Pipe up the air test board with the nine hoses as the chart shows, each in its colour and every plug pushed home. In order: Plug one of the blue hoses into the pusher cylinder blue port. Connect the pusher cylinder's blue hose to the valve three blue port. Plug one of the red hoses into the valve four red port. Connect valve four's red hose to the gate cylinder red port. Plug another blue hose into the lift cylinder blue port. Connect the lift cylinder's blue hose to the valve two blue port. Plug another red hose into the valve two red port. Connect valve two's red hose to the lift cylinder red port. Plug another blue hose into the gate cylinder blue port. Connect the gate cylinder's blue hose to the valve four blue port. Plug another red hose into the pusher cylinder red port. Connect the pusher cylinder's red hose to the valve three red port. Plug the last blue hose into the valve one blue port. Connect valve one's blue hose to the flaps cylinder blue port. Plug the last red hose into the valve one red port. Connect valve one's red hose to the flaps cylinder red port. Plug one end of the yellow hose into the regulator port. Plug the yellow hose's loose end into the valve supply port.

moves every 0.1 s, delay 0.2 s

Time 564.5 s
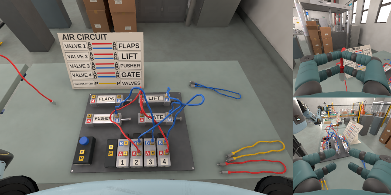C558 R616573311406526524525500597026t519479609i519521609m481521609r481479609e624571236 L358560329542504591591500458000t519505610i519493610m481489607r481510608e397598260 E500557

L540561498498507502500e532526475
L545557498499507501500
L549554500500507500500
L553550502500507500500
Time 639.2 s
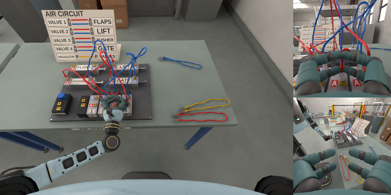C558 R616573311406526524525500597026t519479609i519521609m481521609r481479609e624571236 L464635342500491600600505501000t519506609i519493609m481490606r481510608e407609247 E500557

L499508498
L499509498
L499510499499500500500
L499510499
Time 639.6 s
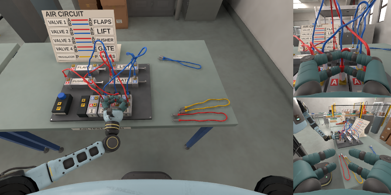C557 R616573311406526525525500597026t519479609i519521609m481521609r481479609e624571236 L464636342500491600600505501000t519506609i519493609m481490607r481510608e407609247 E500557

hold
hold
hold
L499503500
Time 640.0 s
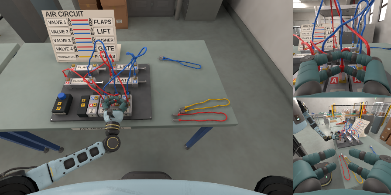C557 R616573311406526525525500597026t519479609i519521609m481521609r481479609e623571237 L464637342500491600600505501000t519506609i519493609m481490607r481510608e407609248 E500557

L499499500t500494493i500512488m500509492r500489490
Lt500506498i500498496m500498499r500501497
L499499499t500514500i500487500m500490502r500509501
Lt500515502i500484501m500489503r500511502
Lt500513502i500487502m500490503r500510502
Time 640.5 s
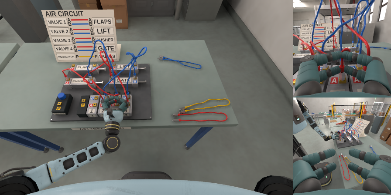C558 R616573311406526524525500597026t519479609i519521609m481521609r481479609e624571236 L464637341500492600600505500000t519507607i519493608m481489606r481511608e407609247 E500557

L499499494t500506501i500494501m500495502r500505501
L500499490t500501500m500499500r500501500
L500497482t500498500
L500494474499500500500
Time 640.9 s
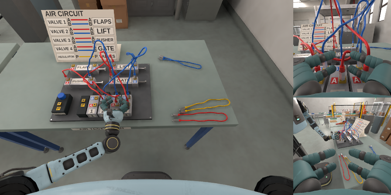C558 R616573311406526524525500597026t519479609i519521609m481521609r481479609e624570236 L464637341500492600600505501028t519523609i519479609m481478609r481522609e407609246 E500557

L498489463497502499500
L496483456492506498500e469480480
L495481463484513497500e454465486
L494480475476521496500e445449498
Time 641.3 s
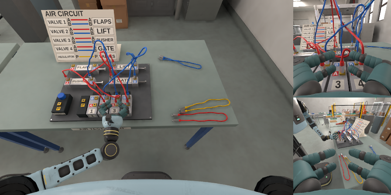C558 R616573311406526524525500597026t519479609i519521609m481521609r481479609e624570235 L464635333500494600600505500027t519521609i519479609m481479609r481521609e404607241 E500557

L494478485473527497500
L492476489474531497500
L488473490478533498500
L483471491483532498500
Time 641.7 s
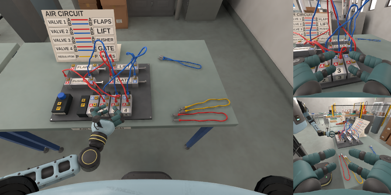C558 R616573311406525524525500597026t519479609i519521609m481521609r481479609e624570236 L462629323521517596598499479026t519521609i519479609m481479609r481521609e386592240 E500557

L478469491490528497500
L475468491496524495500
L470468490500521495500
L462461488504520493500
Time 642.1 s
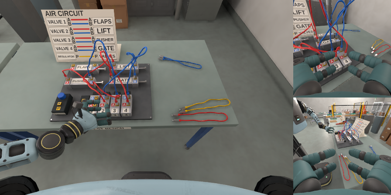C558 R616573311406526524525500597026t519479609i519521609m481521609r481479609e624570236 L458619320554535577584489447026t519521609i519479609m481479609r481521609e373560243 E500557

L455453485507520491500
L450448484510517490500
L445449487511511491500
L439452493511505495500
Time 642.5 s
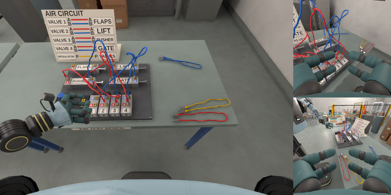C558 R616573311406526524525500597026t519479609i519521609m481521609r481479609e624570236 L446606316572527564569486429026t519521609i519479609m481479609r481521609e374532244 E500557

L434457497510500500500e519463494
L431462500507497504500e519468494
L431466502505495506500e517474495
L437472503503495507500
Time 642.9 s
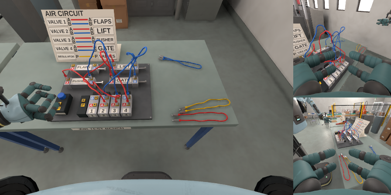C558 R616573311406526524525500597026t519479609i519521609m481521609r481479609e624570236 L427589313579516560561490422026t519521609i519479609m481479609r481521609e382514243 E500557

L447477502502495507500
L466485501
hold
hold
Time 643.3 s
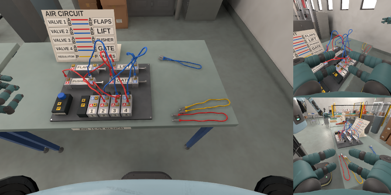C558 R616573311406526524525500597026t519479609i519521609m481521609r481479609e624570236 L405580315574520564566498425026t519521609i519479609m481479609r481521609e387506242 E500557

L498499499500499500500
hold
hold
B503501500
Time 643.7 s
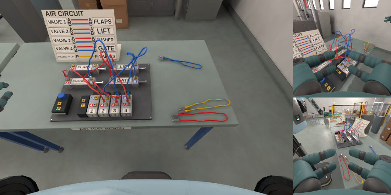C558 R616573311406526524525500597026t519479609i519521609m481521609r481479609e624570236 L401578315573521566567500426026t519521609i519479609m481479609r481521609e388505241 E500557

B510505500
B520510500
B529514500
B538518500
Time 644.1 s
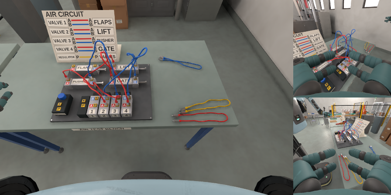C557 R616573311406525525525500597026t519479609i519521609m481521609r481479609e623571237 L401577315572521566567500426026t519521609i519479609m481479609r481521609e387505243 E500557

B545522500
B551525500
B555527500
B558528500
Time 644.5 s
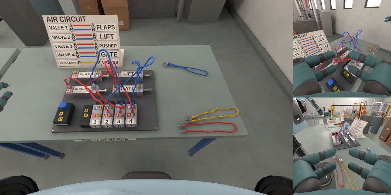C557 R616573311406526525525500597026t519479609i519521609m481521609r481479609e624571236 L401578315572521566567500426026t519521609i519479609m481479609r481521609e387505242 E500557

B558528500
B557528501
B554526501
B550524500
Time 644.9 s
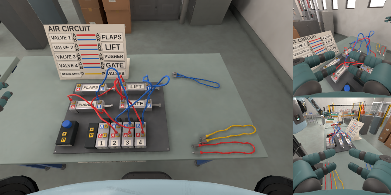C558 R616573311406526524525500597026t519479609i519521609m481521609r481479609e624570236 L401578315572521566567499426026t519521609i519479609m481479609r481521609e388505241 E500557

B543521500
B535517500
B527513500
B518509500
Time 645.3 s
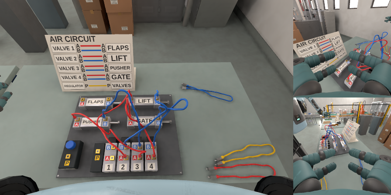C558 R616573311407526524525500597026t519479609i519521609m481521609r481479609e624571234 L401578314572521566567499426026t519521609i519479609m481479609r481521609e388505240 E500557

hold
hold
hold
hold
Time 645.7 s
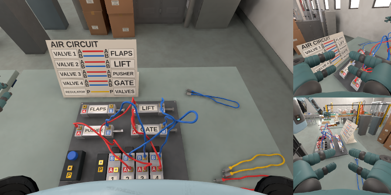C558 R616573310407526524525500597026t519479609i519521609m481521609r481479609e625571234 L401578314572521566567499426026t519521609i519479609m481479609r481521609e389505239 E500557

hold
hold
hold
hold
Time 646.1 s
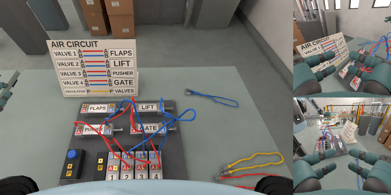C558 R616573311406525524525500597026t519479609i519521609m481521609r481479609e624570236 L401578315572521566567500426026t519521609i519479609m481479609r481521609e387505242 E500557

hold
hold
hold
hold
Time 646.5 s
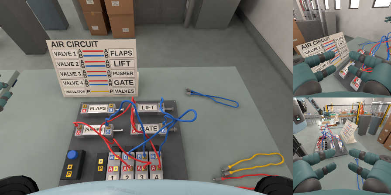C558 R616573311406526524525500597026t519479609i519521609m481521609r481479609e624571236 L401578315572521566567500426026t519521609i519479609m481479609r481521609e388505241 E500557

R494506508507498495500
R488513517515495490500
R483520524522490485500
R480524527527487482500
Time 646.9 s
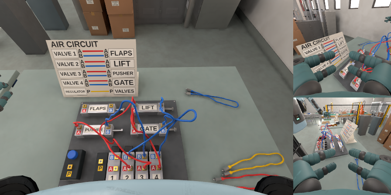C558 R616574312407526524525498597026t519479609i519521609m481521609r481479609e624570236 L401578315572521566567499426026t519521609i519479609m481479609r481521609e388505241 E500557

R478527527530483480500
R476529526532480480500
R475530525532477480500
R474531525532475480500
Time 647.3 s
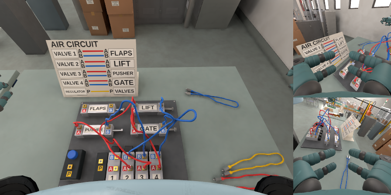C558 R609582321410538520507467594026t519479609i519521609m481521609r481479609e624569242 L401578315572521566567499426026t519521609i519479609m481479609r481521609e388505241 E500557

R473530525530472480500
R472530525529470481500
R471529525527469481500
R471529523525468482500
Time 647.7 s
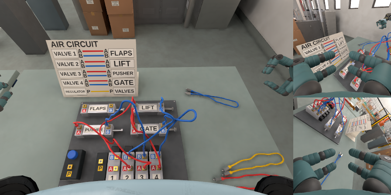C558 R601593330416553511470438573026t519479609i519521609m481521609r481479609e622573252 L401578315572521566567500426026t519521609i519479609m481479609r481521609e388505241 E500557

R471528522524466482500
R472529521522465482500
R473530520521464481500
R475531520519464481500
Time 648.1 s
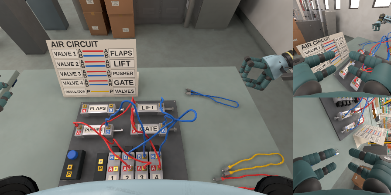C558 R591604338427569499435432533026t519479609i519521609m481521609r481479609e615577264 L401578315572521566567499426026t519521609i519479609m481479609r481521609e388505241 E500557

R476532519518463481500
R478533519517463482500
R480535518516462482500
R482537517515462481500
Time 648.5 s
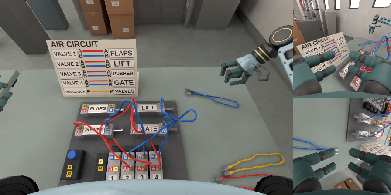C558 R583615345447584489417446485026t519479609i519521609m481521609r481479609e608579275 L401578315572521566567499426026t519521609i519479609m481479609r481521609e388505241 E500557

R484538516514461481500
R486539515514461482500
R487539515512461482500
R488539514511461482500
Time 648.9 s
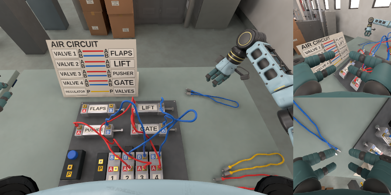C558 R577628351473595486426470440026t519479609i519521609m481521609r481479609e600579283 L401578315572521566567499426026t519521609i519479609m481479609r481521609e388505241 E500557

R489538513510464483500
R490537512508469486500
R490535509506480491500
R491532505503490496500
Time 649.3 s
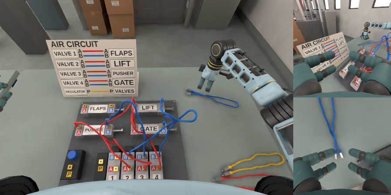C558 R573642357500600492458493410026t519479609i519521609m481521609r481479609e593581287 L401578315572521566567499426026t519521609i519479609m481479609r481521609e388505241 E500557

R495523502
hold
hold
hold
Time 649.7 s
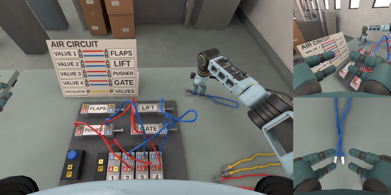C558 R570653360509600497475499403026t519479609i519521609m481521609r481479609e587584289 L401578315572521566567499426026t519521609i519479609m481479609r481521609e388505241 E500557

hold
hold
hold
R501500499
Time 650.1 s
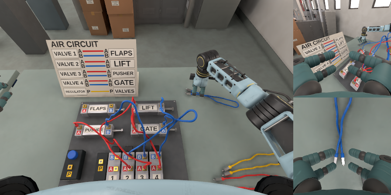C558 R570654360508600497474500403026t519479609i519521609m481521609r481479609e586584289 L401578315572521566567499426026t519521609i519479609m481479609r481521609e388505241 E500557

R502500499
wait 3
Rr500503502
hold
Rr500503502
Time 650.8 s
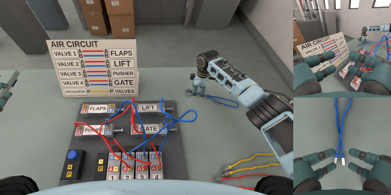C558 R571654360508600497474500403026t519479609i519521609m481521609r481479610e586584289 L401578315572521566567499426026t519521609i519479609m481479609r481521609e388505241 E500557

Rr500504502
Rr500504502
Rr500504502
Rr500504502
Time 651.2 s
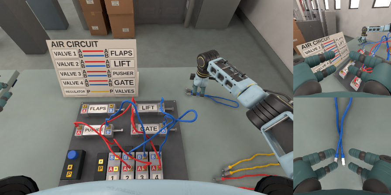C558 R571654360508600497474500403026t519479609i519521609m481521609r481483612e586584289 L401578315572521566567499426026t519521609i519479609m481479609r481521609e388505241 E500557

Rr500504502
Rr500504502
Rr500504502
Rr500504502
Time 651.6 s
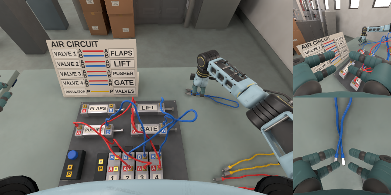C558 R571654360508600497474500403026t519479609i519521609m481521609r481488615e586584289 L401578315572521566567499426026t519521609i519479609m481479609r481521609e388505241 E500557

Rr500504501
Rr500502502
Rr500501502
R502502496500496500500r500499503
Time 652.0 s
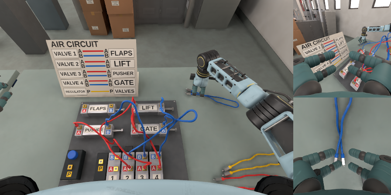C558 R571654360508600497474500403026t519479609i519521609m481521609r481492617e586584289 L401578315572521566567499426026t519521609i519479609m481479609r481521609e388505241 E500557

R503507490501490501500
R504511488501488501500r500498503
R503512491r500498503
R502510496r500498503
R501509500r500497503
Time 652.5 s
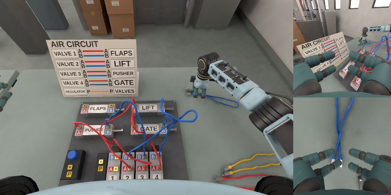C558 R571656358508600499483500402026t519479609i519521609m481521609r481491620e589585287 L401578315572521566567499426026t519521609i519479609m481479609r481521609e388505241 E500557

R502506502r500497503
R503504504r500497503
R505503507r500495503
R507503511r500493503
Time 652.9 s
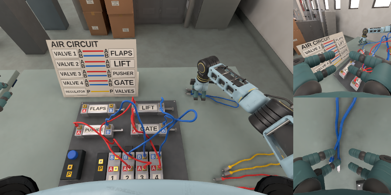C558 R572659358508600499486500401026t519479609i519521609m481521609r481490622e588586286 L401578315572521566567499426026t519521609i519479609m481479609r481521609e388505241 E500557

R508503513r500490504
R509501515r500493503
R508499514r500495503
R507498513r500498502
